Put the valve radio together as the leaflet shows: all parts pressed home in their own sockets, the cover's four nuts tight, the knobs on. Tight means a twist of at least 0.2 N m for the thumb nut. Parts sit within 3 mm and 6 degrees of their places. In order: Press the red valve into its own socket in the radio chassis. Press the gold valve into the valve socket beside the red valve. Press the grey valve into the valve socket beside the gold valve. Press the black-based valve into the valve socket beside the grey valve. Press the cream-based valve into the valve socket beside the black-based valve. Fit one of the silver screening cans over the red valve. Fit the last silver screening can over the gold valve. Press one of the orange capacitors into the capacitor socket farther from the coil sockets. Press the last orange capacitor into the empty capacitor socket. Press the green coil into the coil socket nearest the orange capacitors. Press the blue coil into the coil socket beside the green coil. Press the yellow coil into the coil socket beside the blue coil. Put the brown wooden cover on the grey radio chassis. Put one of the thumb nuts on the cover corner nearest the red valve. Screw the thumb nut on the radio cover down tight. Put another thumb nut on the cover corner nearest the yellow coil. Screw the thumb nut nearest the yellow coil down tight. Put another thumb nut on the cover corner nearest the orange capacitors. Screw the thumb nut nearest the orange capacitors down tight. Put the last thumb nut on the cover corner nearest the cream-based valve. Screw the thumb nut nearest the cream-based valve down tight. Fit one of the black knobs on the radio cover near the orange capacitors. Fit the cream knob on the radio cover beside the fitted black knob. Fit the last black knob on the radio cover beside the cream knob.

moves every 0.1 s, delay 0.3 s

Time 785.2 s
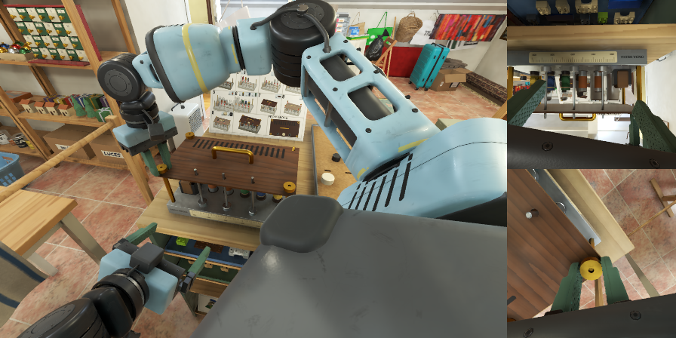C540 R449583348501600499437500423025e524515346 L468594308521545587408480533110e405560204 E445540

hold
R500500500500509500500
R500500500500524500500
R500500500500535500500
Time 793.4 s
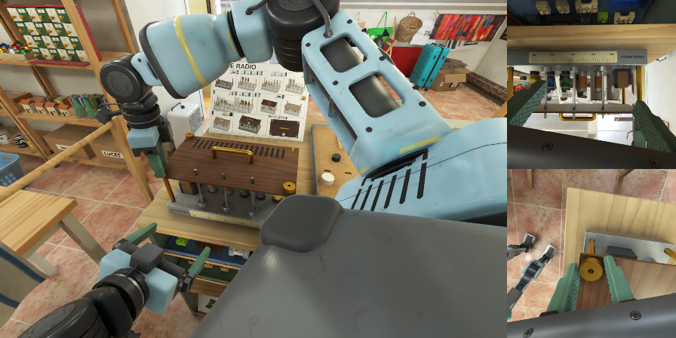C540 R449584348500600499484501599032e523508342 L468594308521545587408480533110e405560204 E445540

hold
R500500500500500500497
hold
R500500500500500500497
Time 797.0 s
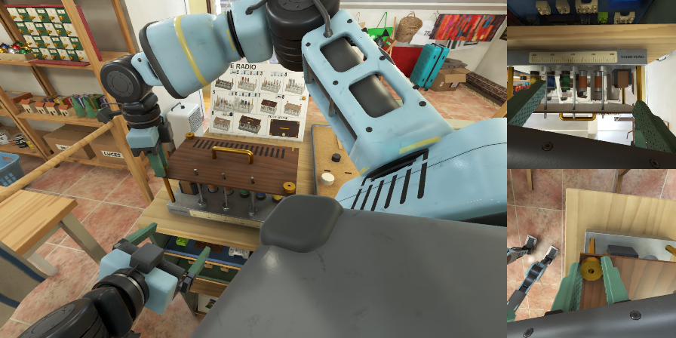C540 R449584348500600498488502599025e523508342 L468594308521545587408480533110e405560204 E445540

hold
hold
hold
R500500500500500500514
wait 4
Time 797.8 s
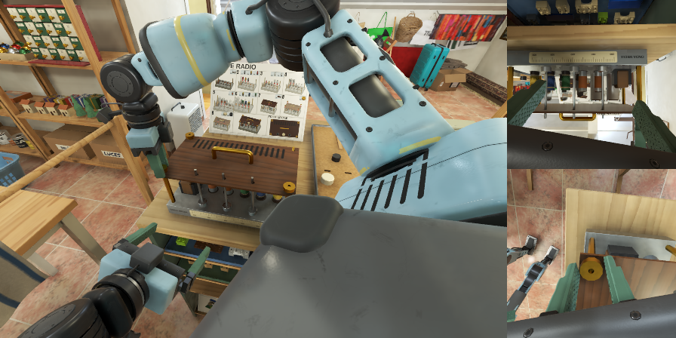C540 R449584348500600498488502599039e523508342 L468594308521545587408480533110e405560204 E445540

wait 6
R500500500500496500500
R500500500500489500500
R500500500500483500500
R500500500500481500500
R499500500500480500500
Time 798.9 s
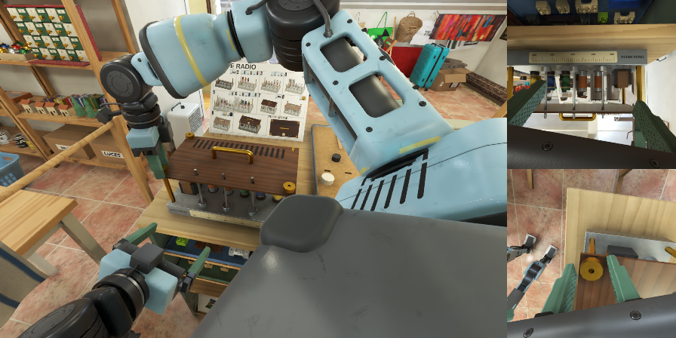C540 R449584348500600498484501599039e523508342 L468594308521545587408480533110e405560204 E445540

R499500500500480500500
R500500500500484500500
R500500500499492500500
hold
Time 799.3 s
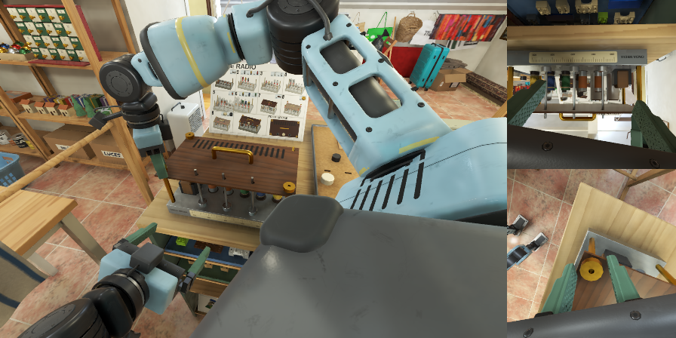C540 R449584348500600499456501590039e523509343 L468594308521545587408480533110e405560204 E445540

R500500500500500500500
hold
hold
hold
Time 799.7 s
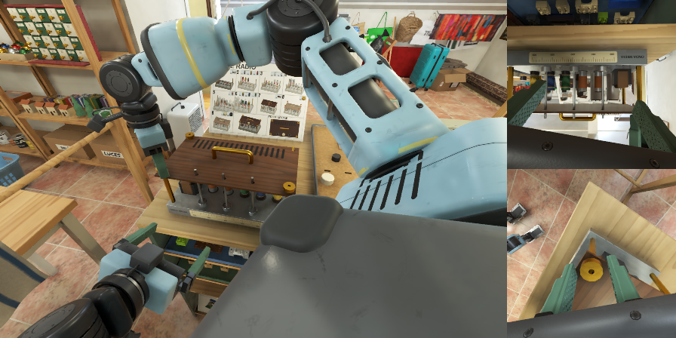C540 R449584348501600498447502585039e523510343 L468594308521545587408480533110e405560204 E445540

hold
R500500500500500500497
hold
R500500500500500500497
hold
R500500500500500500497
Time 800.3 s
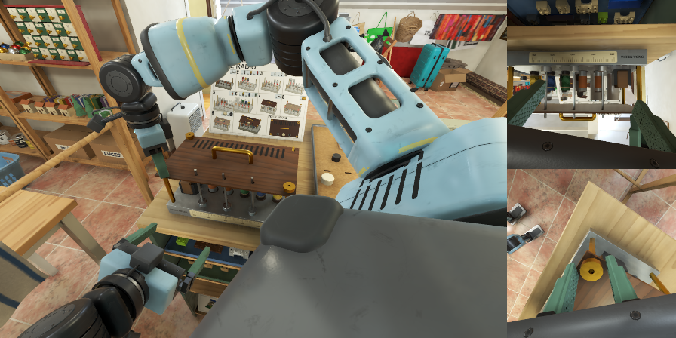C540 R449584348501600498447502585036e523510343 L468594308521545587408480533110e405560204 E445540

hold
R501500500500500500497
hold
R500500500500500500497
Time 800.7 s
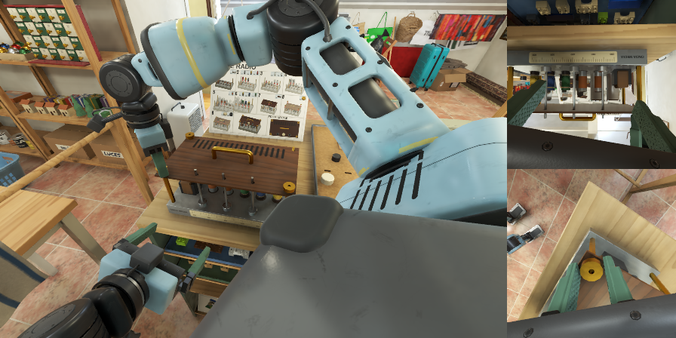C540 R449584348501600498447502585030e523510343 L468594308521545587408480533110e405560204 E445540

hold
R500500499500500500497
hold
R500500499500500500497
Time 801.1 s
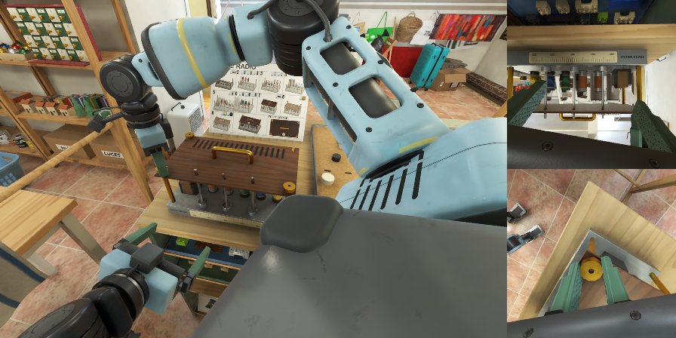C540 R449584348501600498447502585025e524510343 L468594308521545587408480533110e405560204 E445540

hold
R500500500
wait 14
R500500500500505500500
R500500500500516500500
R500500500500524500500
R500500500500521500500
R500500500500511500500
R499500500500504500500
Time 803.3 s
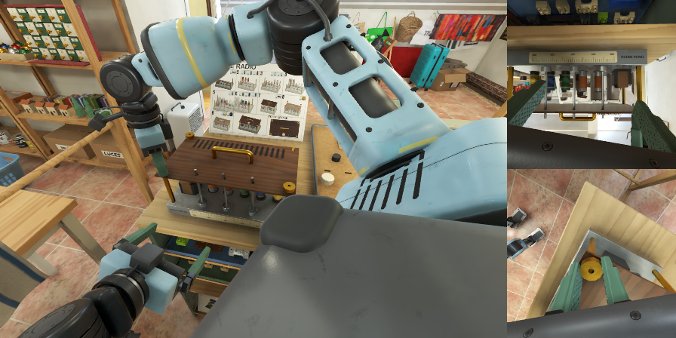C540 R449584348500600498456502590025e523509343 L468594308521545587408480533110e405560204 E445540

hold
hold
R500500500500500500515
hold
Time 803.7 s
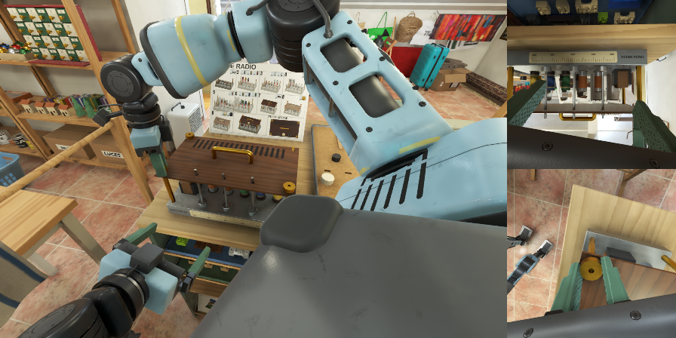C540 R449584348500600498474502597025e523508342 L468594308521545587408480533110e405560204 E445540

hold
hold
hold
hold
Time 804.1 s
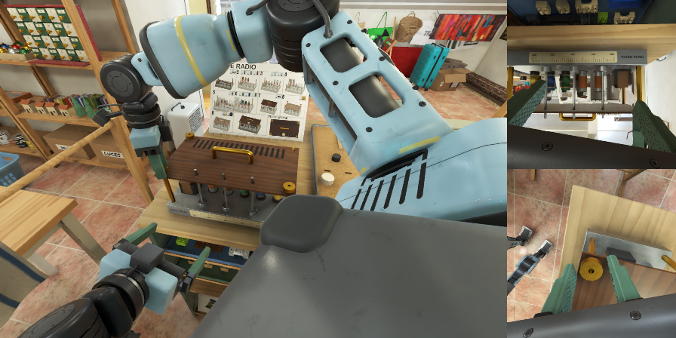C540 R449584348500600498474502597040e523508342 L468594308521545587408480533110e405560204 E445540

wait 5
R500500500500495500500
R500500500500484500500
R500500500500476500500
R499500500500473500500
R499500500500473500500
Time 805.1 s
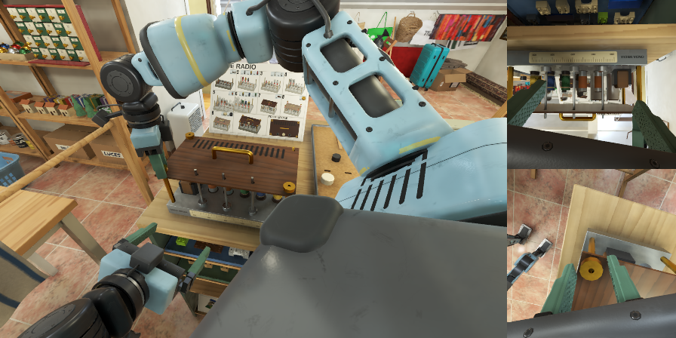C540 R449584348500600498469502595040e523508342 L468594308521545587408480533110e405560204 E445540

R500500500499473500500
R500500500499474500500
R500500500500474501500
R500500500500473501500
